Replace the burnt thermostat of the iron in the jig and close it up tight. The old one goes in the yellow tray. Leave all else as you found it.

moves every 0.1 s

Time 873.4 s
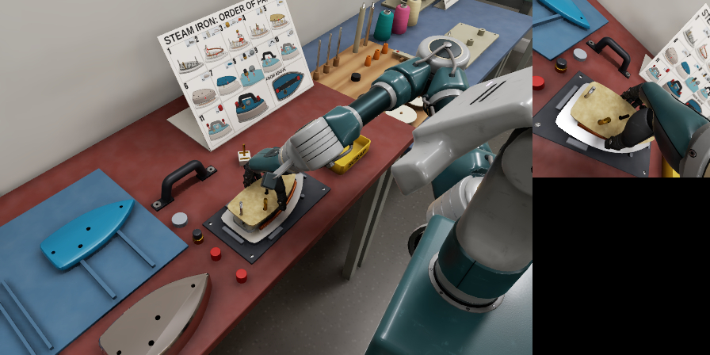C547 R500662392500600500426500567080t515498625i521595627m504591625r488590622l473590609e585606425

R500498499
R500497499
R500497498
R500497498
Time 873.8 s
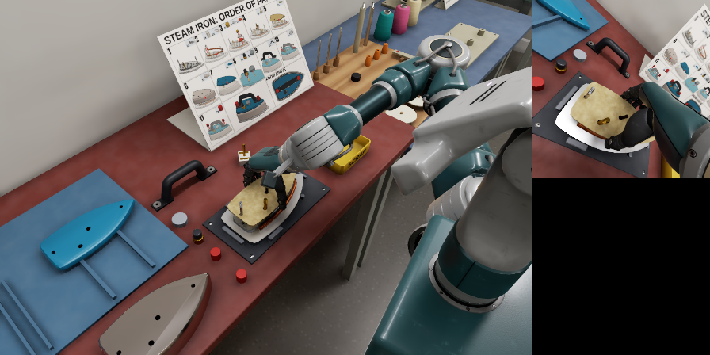C547 R500662392500600500426500567080t515498625i521595627m504591625r488590622l473590609e585605425

R500497499t499513501i499495500m500492499r500499500l499501500
R500497499
R500497499
hold
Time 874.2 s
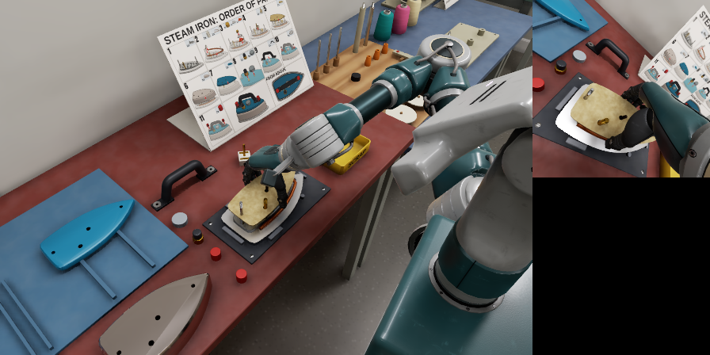C547 R500661392500600500426500567078t514499625i521594626m504589625r488590622l472591609e585605425

R500497499
R500496498
hold
R500497498
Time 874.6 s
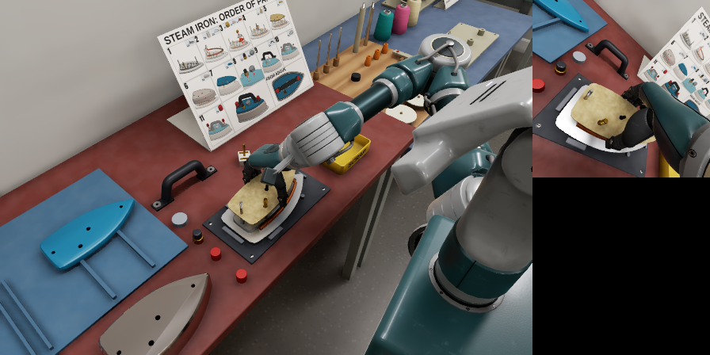C547 R500660392500600500426500567078t514499625i521595626m504589625r488590622l472591609e585605425

hold
hold
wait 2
R500498499
R500497499
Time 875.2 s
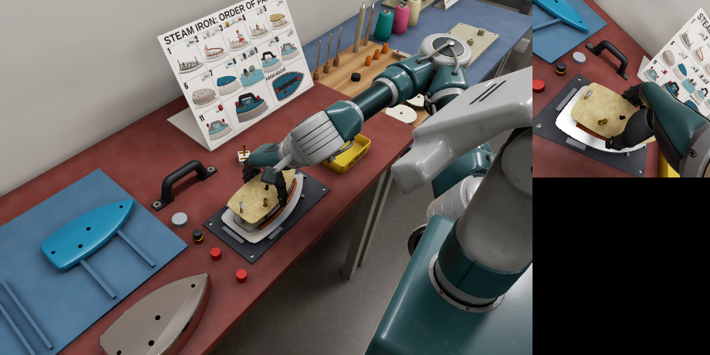C547 R500659392500600500426500567078t514499625i521595626m504589625r488590622l472591609e585604425

R500497499t501513502i500495501m501494500
R500497499m501495500
R500497499t501512501
R500497499
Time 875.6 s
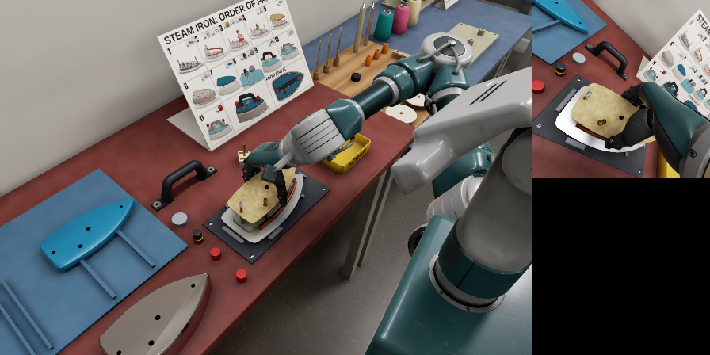C547 R500658392500600500426500567078t514499625i521595627m504589625r488590622l472591609e586604425

R500497499
R500496499
R500496499
R500497499
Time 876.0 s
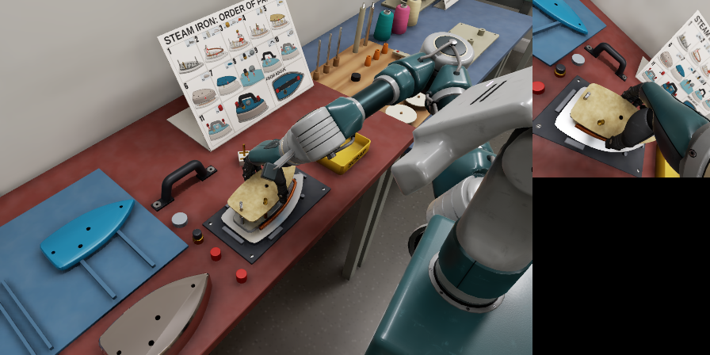C547 R500657392500600500426500567078t514499625i521595627m504589625r488590622l472591609e586604424

R500497499
R500497499
R500497498
R500497499t501513501i500494500m500494499r500499500
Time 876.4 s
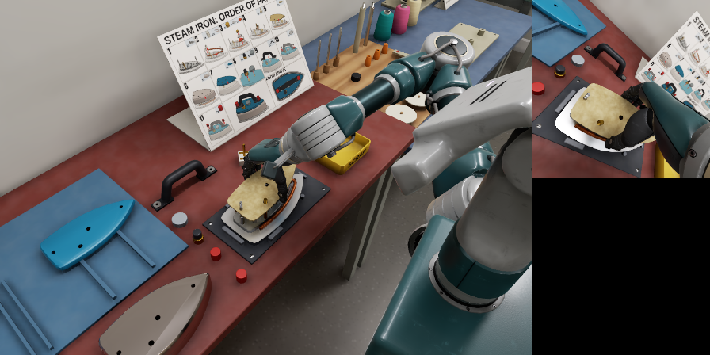C547 R500656392500600500426500567078t514499625i521595627m504589625r488590622l472591609e586604424

R500497499
R500497499
R500496499
R500496499
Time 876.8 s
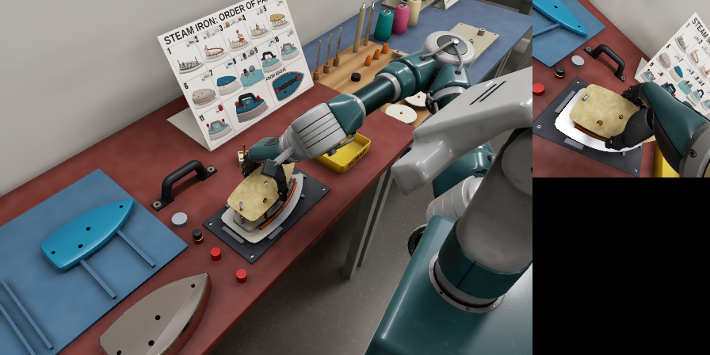C547 R500655392500600500426500567076t515499625i521594626m504586625r488589622l472591609e586603424

R500497499t501514501i500493501m500496500r500498500l500498501
R500498499
hold
hold
hold
